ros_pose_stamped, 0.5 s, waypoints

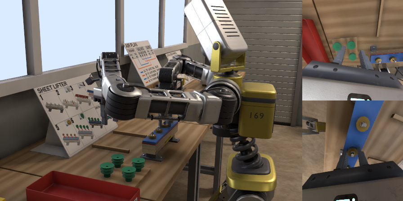R 290 -116 99, 1 0 -100, 90 43 0, 28. L 429 148 181, 0 0 -100, -41 -91 0, 43. Base. Camera -4 1193 526, 25 -94 -24, -96 -27 2
right_pose: {position: {x: 0.2895, y: -0.1164, z: 0.0990}, orientation: {x: 0.535, y: 0.845, z: 0.000, w: 0.004}}
right_gripper: {position: 0.0280}
left_pose: {position: {x: 0.4290, y: 0.1485, z: 0.1807}, orientation: {x: -0.978, y: 0.208, z: 0.000, w: 0.000}}
left_gripper: {position: 0.0425}
base: {forward: 0.0000, left: 0.0000, turn_left: 0.000}

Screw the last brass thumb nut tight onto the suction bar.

right_pose: {position: {x: 0.2892, y: -0.1159, z: 0.0990}, orientation: {x: 0.733, y: 0.680, z: -0.002, w: 0.003}}
right_gripper: {position: 0.0165}
left_pose: {position: {x: 0.4291, y: 0.1487, z: 0.1804}, orientation: {x: -0.978, y: 0.208, z: 0.000, w: 0.000}}
base: {forward: 0.0001, left: 0.0001, turn_left: 0.000}
